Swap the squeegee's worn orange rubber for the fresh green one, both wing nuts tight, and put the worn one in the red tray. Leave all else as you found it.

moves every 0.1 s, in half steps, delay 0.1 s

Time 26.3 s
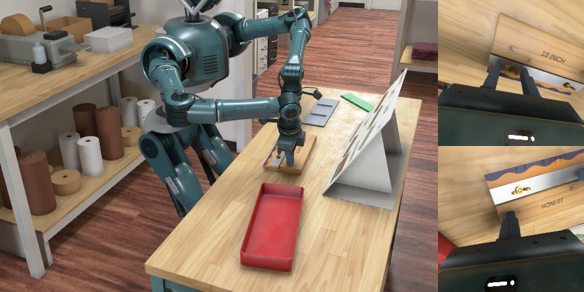C527 R552682571507596526536473589000e471630558 L554682618500600500444500417043e570602688

L500502500500604500500e505510502
L499500498500604500500
L499500498500604500500
L500502500500604500500
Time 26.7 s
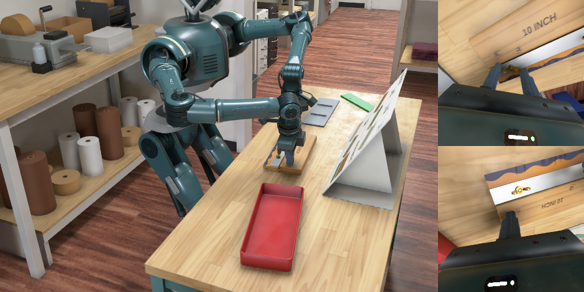C527 R552682571507596526536473589000e471630558 L554682619500600500402500481043e572605688

L500502500500604500500
L499500498500604500500
L501500497500604500500
L502502499500582500500
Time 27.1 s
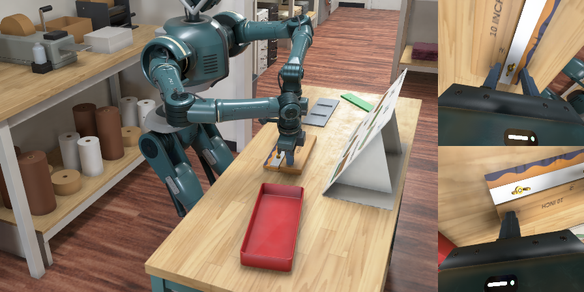C527 R552682571507596526536473589000e471630558 L556682620500600500416500554043e573609689

L502502499500540500500
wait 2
L500500500
hold
L500500500500500500460
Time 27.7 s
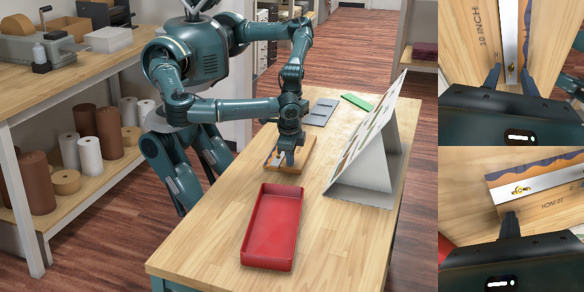C527 R552682571507596526536473589000e471630558 L556682620500600500421500562043e573609689

L500500500500500500460
L502502499500500500460
hold
hold
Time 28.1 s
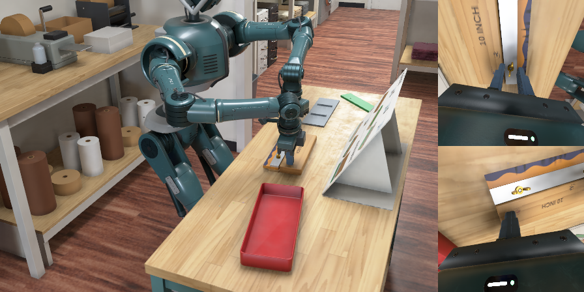C527 R552682571507596526536473589000e471630558 L556683620500600500421500562013e573609689

L499500498
hold
hold
L499500498500476500500
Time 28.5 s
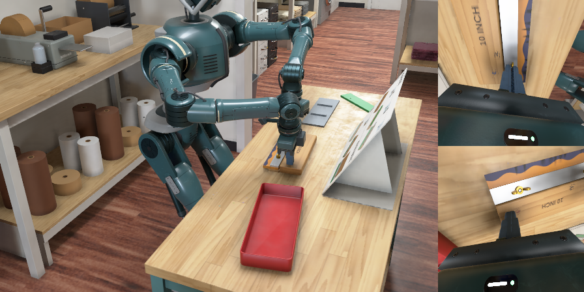C527 R552682571507596526536473589000e471630558 L556683620500600500421500562003e573609689

L499500498500434500500
L499500498500406500500e494484496
L499500498500398500500
L500498500500396500500
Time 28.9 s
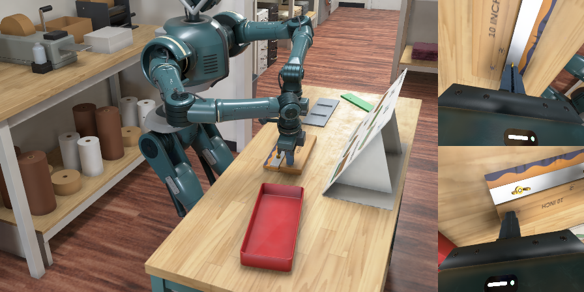C527 R552682571507596526536473589000e471630558 L555683620500600500401500515003e572607689

L500498500500394500500
L502498499500394500500
L502498499500396500500e491480495
L502498499500396500500
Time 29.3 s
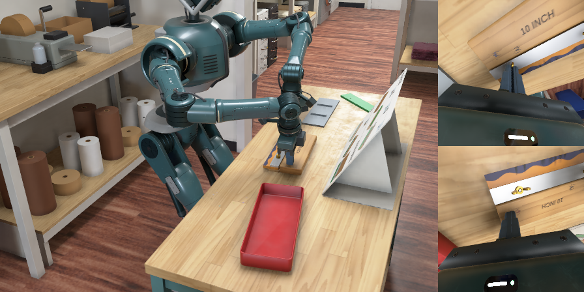C527 R552682571507596526536473589000e471630558 L554683618500600500425500433003e571604688

L502498499500396500500
L500498500500396500500
L500498500500396500500
L500498500501394502500
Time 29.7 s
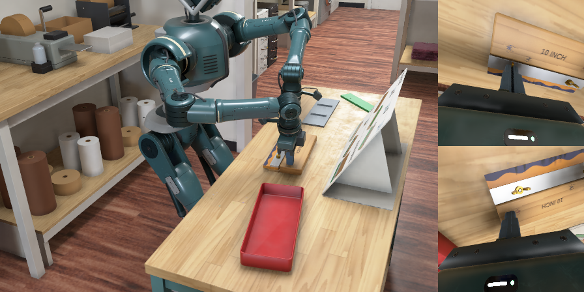C527 R552682571507596526536473589000e471630558 L554682616500600499494499400003e569600687

L500498500501396502500
L500498500500396500500e486476493
L500498500500396500500
L500496500501418502500
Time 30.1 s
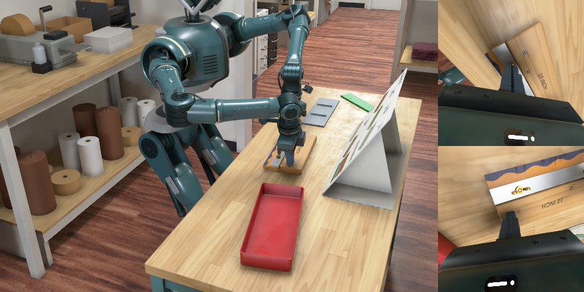C527 R552682571507596526536473589000e471630558 L556682615501600500567499425003e566596686

L500496500501460502500
hold
L500498500
hold
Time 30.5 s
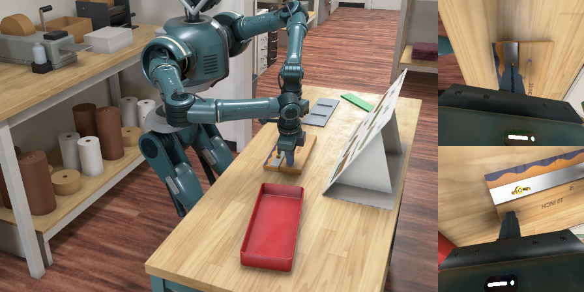C527 R552682571507596526536473589000e471630558 L556682615500600500579500438003e566595685

L500498500500500500540
hold
hold
L500500500
hold
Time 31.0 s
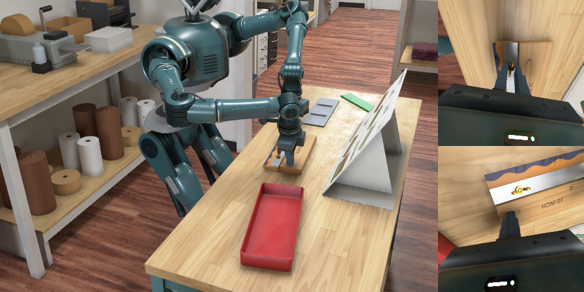C527 R552682571507596526536473589000e471630558 L556682615500600500579500438025e566595685

hold
hold
hold
L500502500500524500500
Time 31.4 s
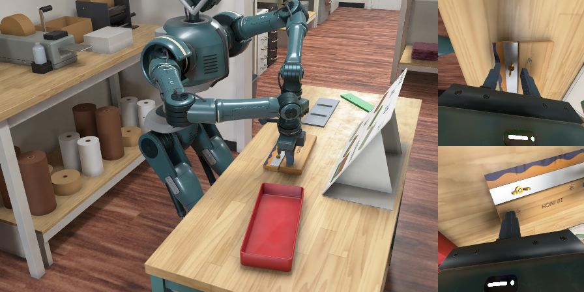C527 R552682571507596526536473589000e471630558 L556682615500600500579500438043e566595685

L499502498500566500500
L501502497500594500500
L502500499500602500500
L503500501500604500500
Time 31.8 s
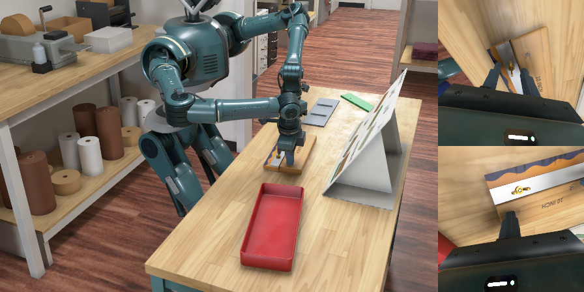C527 R552682571507596526536473589000e471630558 L555682616500600500529500404043e568598686

L503500501500604500500
L501502502500604500500
L500502500500604500500
L502502499500604500500
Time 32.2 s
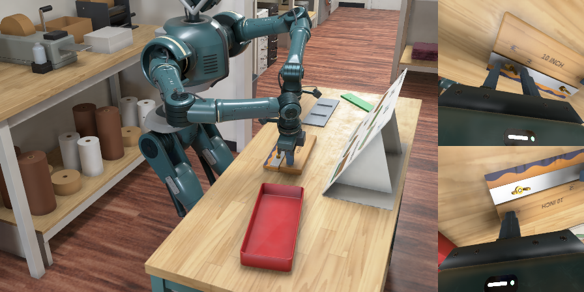C527 R552682571507596526536473589000e471630558 L554682617500600500462500408043e570602688

L502500499500604500500
L502502499500604500500
L499500498500604500500e503508501
L502500499500604500500
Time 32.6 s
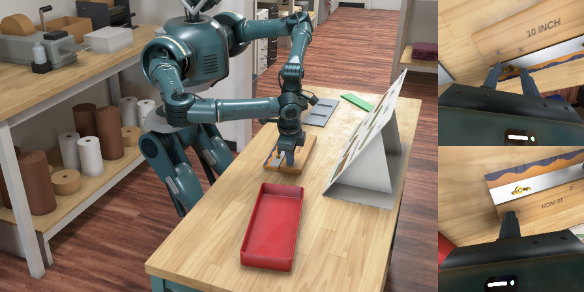C527 R552682571507596526536473589000e471630558 L554682619500600500408500462043e572606689

L500500500500604500500
L500502500500604500500
L499502498500604500500
L499502498500580500500
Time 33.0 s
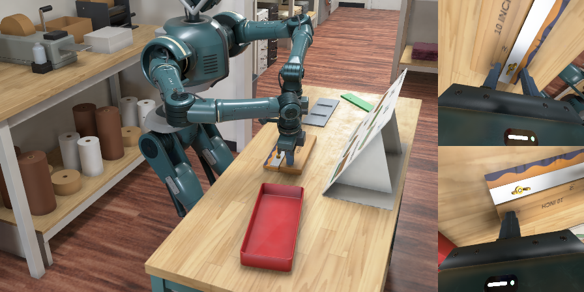C527 R552682571507596526536473589000e471630558 L556682620500600500408500538043e573609689

L502502499500540500500
hold
hold
L499500498500498500460
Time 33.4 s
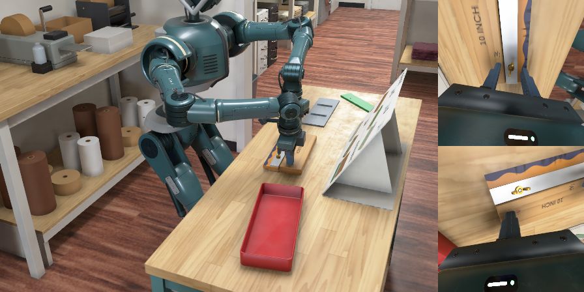C527 R552682571507596526536473589000e471630558 L556682620500600500422500562043e573609689

L500500500500500500460
L502500499500500500461
hold
hold
